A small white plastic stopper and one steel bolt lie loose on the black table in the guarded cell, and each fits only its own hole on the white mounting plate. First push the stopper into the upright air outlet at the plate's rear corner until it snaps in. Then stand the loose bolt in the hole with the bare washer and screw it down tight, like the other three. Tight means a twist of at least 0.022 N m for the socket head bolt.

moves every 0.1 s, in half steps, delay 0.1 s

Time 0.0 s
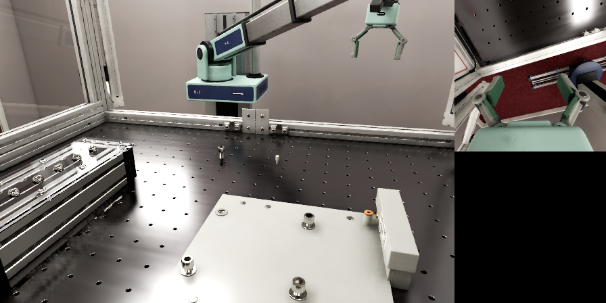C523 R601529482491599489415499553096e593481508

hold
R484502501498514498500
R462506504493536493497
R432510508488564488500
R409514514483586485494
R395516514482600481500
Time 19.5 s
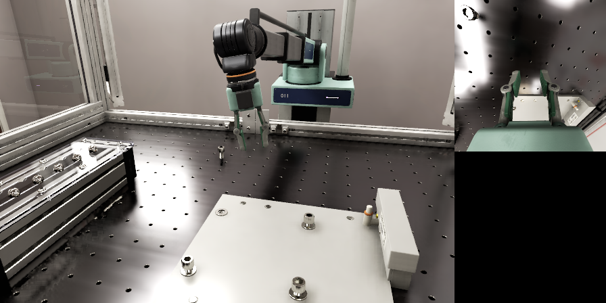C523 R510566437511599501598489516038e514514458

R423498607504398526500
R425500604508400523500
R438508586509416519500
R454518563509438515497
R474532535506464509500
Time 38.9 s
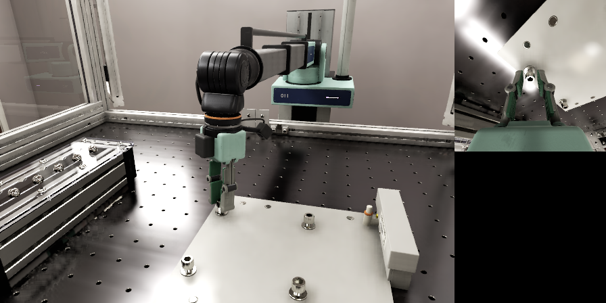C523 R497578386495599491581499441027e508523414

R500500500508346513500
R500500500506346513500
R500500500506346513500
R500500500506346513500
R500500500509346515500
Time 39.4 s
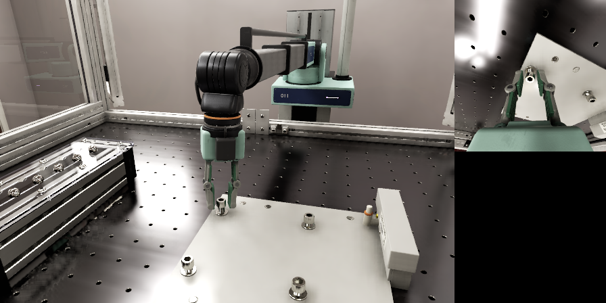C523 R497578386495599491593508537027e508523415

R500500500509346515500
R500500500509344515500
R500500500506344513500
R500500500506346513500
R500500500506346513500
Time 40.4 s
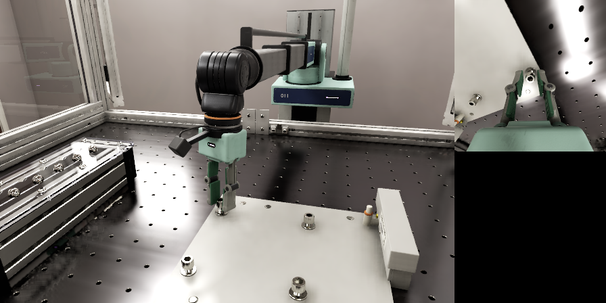C523 R497578386495599491417501555025e508523414

hold
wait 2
R500500500500500500496
hold
hold
R500500500497550494500
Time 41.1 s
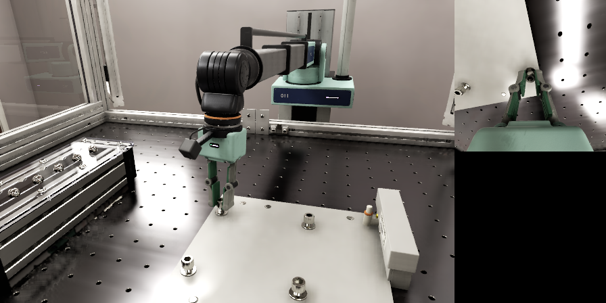C523 R497578386495599491413500550017e508523415

R500500500496600490500
R500500500494638487500
R500500500494650487500
R500500500492652487500
R500500500491654485500
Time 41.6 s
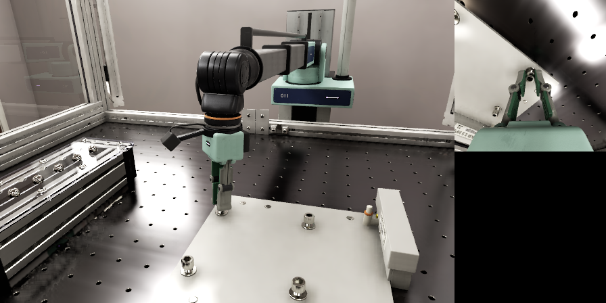C523 R497578386495600492494508599017e508523414

R500500500489654486500
R500500500491654485500
R500500500492654487500
R500500500492654487500
R500500500492656487500
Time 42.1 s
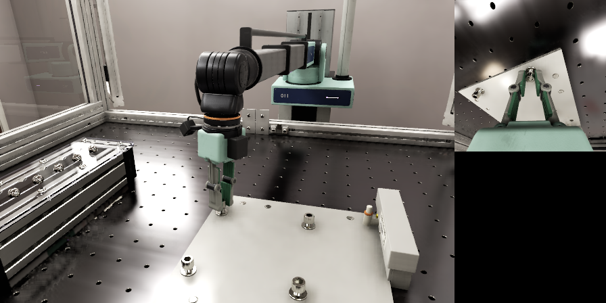C523 R497578386495600491581509558017e508523414

R500500500492656487500
R500500500492654487500
R500500500492654487500
R500500500491654485500
R500500500491654485500
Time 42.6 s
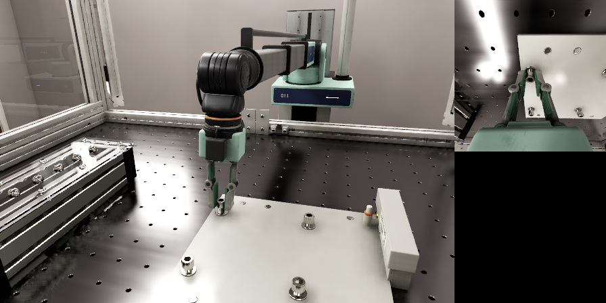C523 R497578386495599491582499442017e508523415

R500500500491654485500
R500500500491654485500
R500500500491656485500
R500498500491656485500
R500498500491654485500
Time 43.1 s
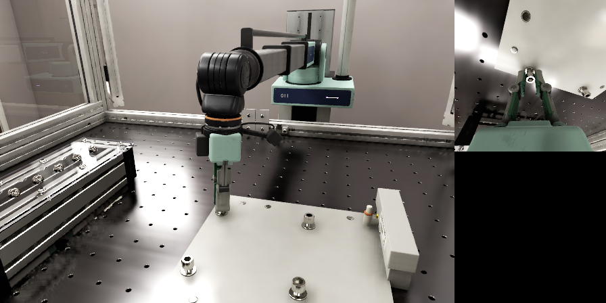C523 R497578386495600492494492401017e508523414

R500498500491654485500
R500498500492654487500
R500498500492654487500
R500498500492654487500
R500498500492648487500
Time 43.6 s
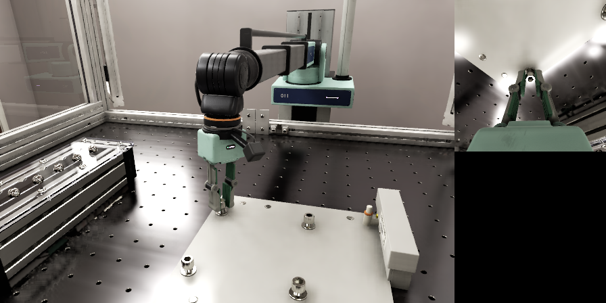C523 R497578386496600491404493472017e508524414

R500498500494616491500
R500498500497576494514
R500498500497538496510
hold
hold
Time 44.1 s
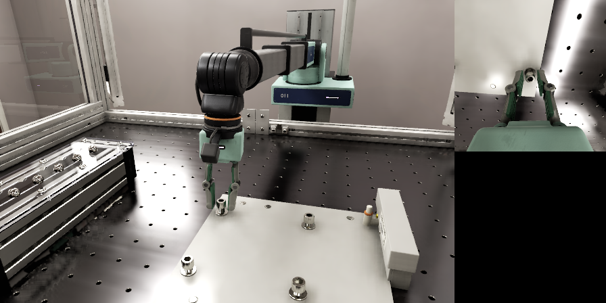C523 R497578386495599491401497517028e508523414

hold
hold
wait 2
R500500500503452506500
R500500500506402509500
R500500500506362513500
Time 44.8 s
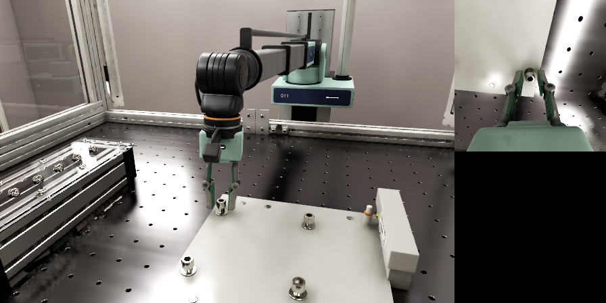C523 R497578386495599491400495495027e508523414

R500500500508350513500
R500500500508346513500
R500500500508346513500
R500500500506346513500
R500500500506346513500
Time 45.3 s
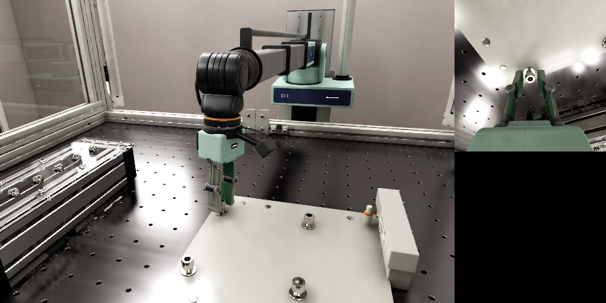C523 R497578386495600491460490409027e508523414

R500500500506346513500
R500500500507346515500
R500500500509346515500
R500500500509344515500
R500500500508344513500
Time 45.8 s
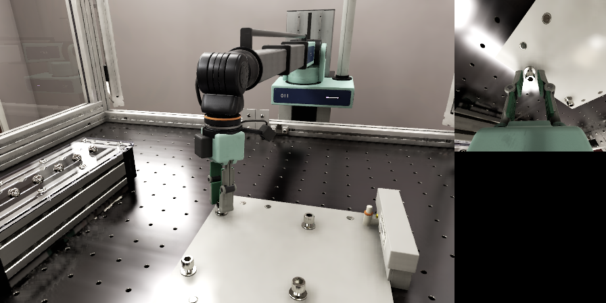C523 R497578386495599491574498432027e508523414

R500500500508346513500
R500500500506346513500
R500500500506346513500
R500500500506346513500
R500500500509346515500
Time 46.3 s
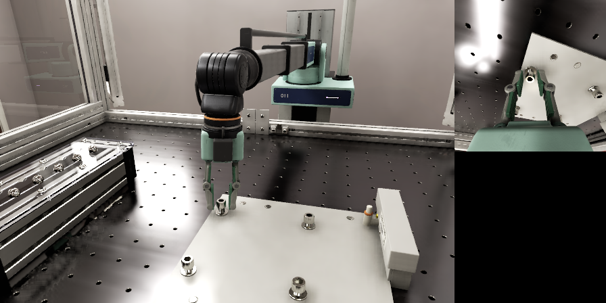C523 R497578386496599491593507536027e508523415

R500500500509346515500
R502500500509344515500
R500500500506344513500
R500500500506346513500
R500500500506346513500
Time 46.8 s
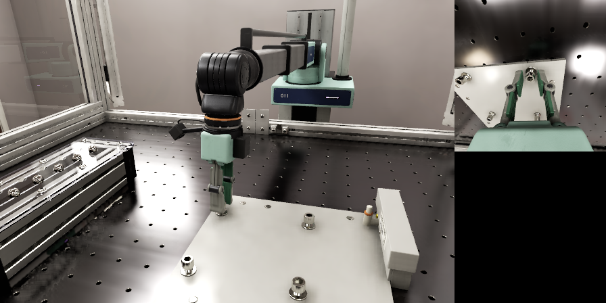C523 R497578386495599491507509599027e508523414

R500500500507346515500
R500500500509346515500
R500500500508352513500
R500500500506384509500
R500500500503424506487
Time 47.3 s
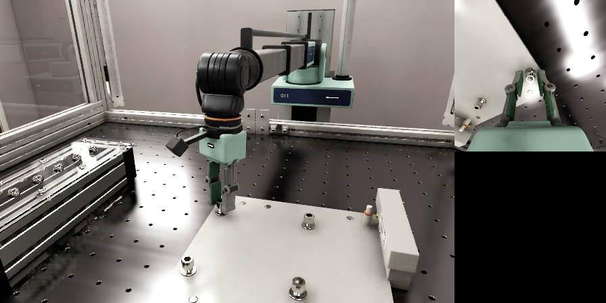C523 R497578386495600491419501559027e508523414

R500500500501462504500
hold
hold
hold
hold
R500500500500500500496
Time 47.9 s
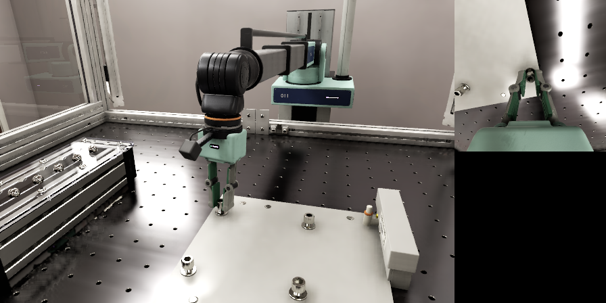C523 R497578386495599491413500549017e508524415

hold
hold
R500500500497550494500
R500500500496600490500
R500500500494638487500
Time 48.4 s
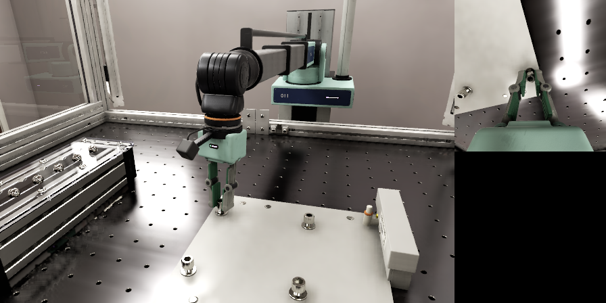C523 R497578386495600491434503575017e508524415

R500500500494650487500
R502500500492652487500
R502500500492654487500
R502500500492654487500
R500500500491654485500
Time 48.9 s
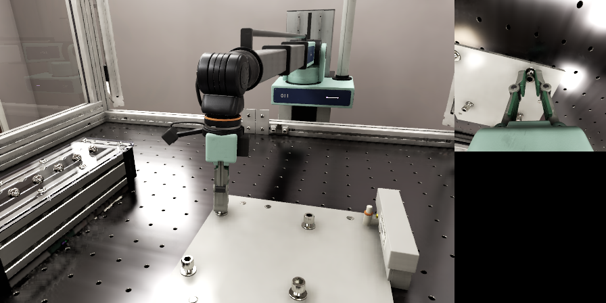C523 R497578386495600492538510592017e508524414

R500500500491654485500
R500500500491654485500
R500498500492656487500
R500498500492656487500
R500498500492654487500
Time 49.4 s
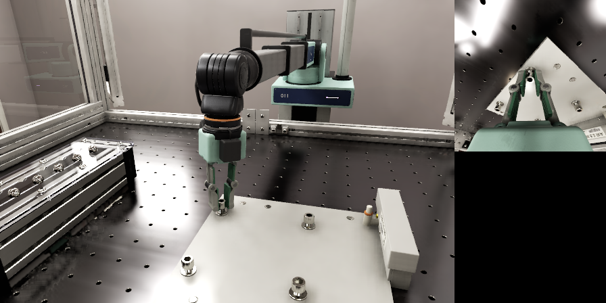C523 R497579386495600491600506505017e508524414

R500498500492654487500
R500498500491654485500
R500498500491654485500
R500498500491654485500
R500500500491654485500
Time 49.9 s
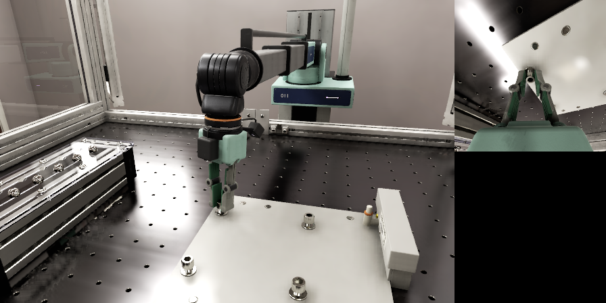C523 R497579386495600491549495413017e508524415

R500500500491656485500
R500500500491656485500
R500500500492654487500
R500500500492654487500
R500500500492654487500
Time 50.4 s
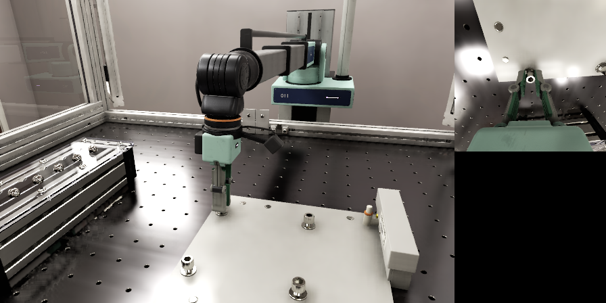C523 R497579386495600492442490419017e508524414

R500498500492654487500
R500498500492654487500
R500498500492648487500
R500498500492616491500
R500498500495576495515
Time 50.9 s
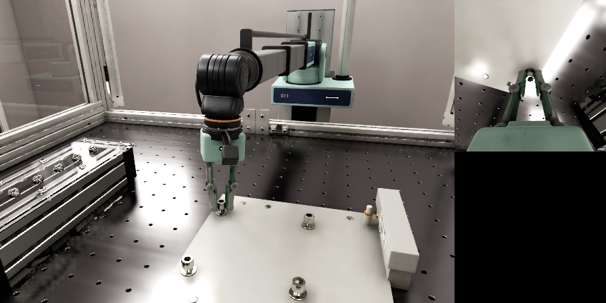C523 R497579386495599491400495506017e508524414

R500498500497538496510
hold
hold
hold
hold
R500500500503450506500
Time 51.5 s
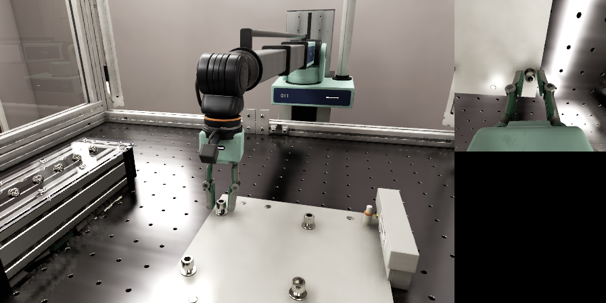C523 R497579386495599491401497517027e508524415

R500500500506402509500
R500500500506362513500
R500500500508350513500
R500500500508346513500
R500500500508346513500
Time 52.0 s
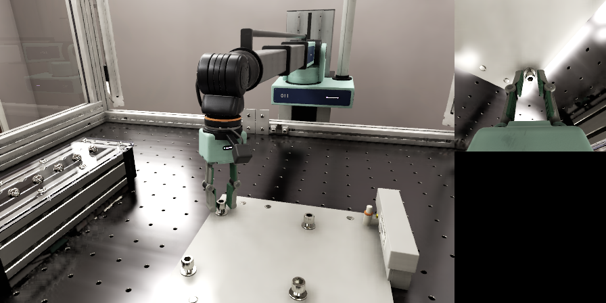C523 R497579386495599491418491444027e508524414

R500500500506346513500
R500500500506346513500
R500500500506346513500
R500500500509346515500
R500500500509346515500
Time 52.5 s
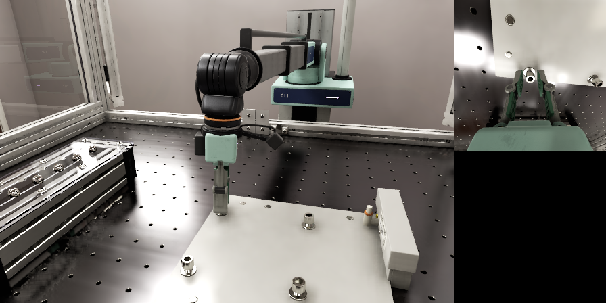C523 R497579386495599491515492402027e508524415

R500500500509346515500
R500500500508346513500
R500500500508346513500
R500500500508344513500
R500500500506344513500
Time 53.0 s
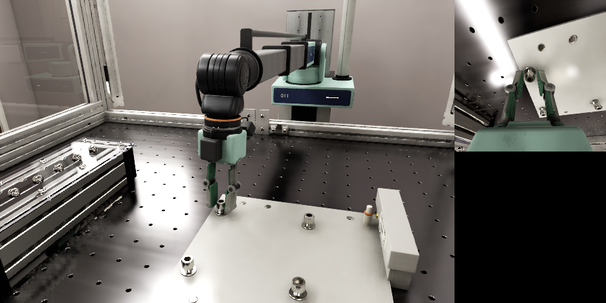C523 R497579386495600491596502471027e508524414

R500500500506346513500
R500500500506346513500
R500500500507346515500
R500500500509346515500
R500500500509346515500
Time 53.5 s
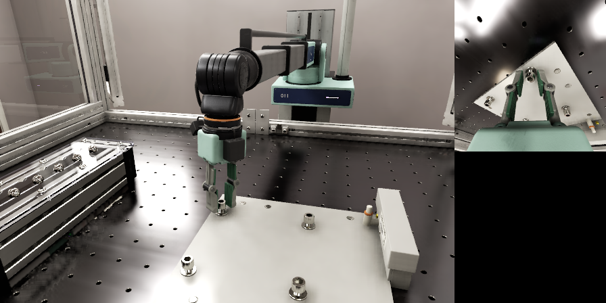C523 R497579386495599491567510573027e508524415

R500500500509346515500
R500500500506344513500
R500500500506344513500
R500500500506346513500
R500500500508352513500
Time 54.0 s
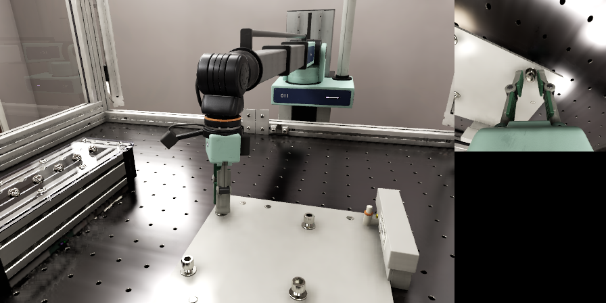C523 R497579386495599491462507592027e508524415

R500500500506386511500
R500500500503424508487
R500500500501462504500
hold
hold
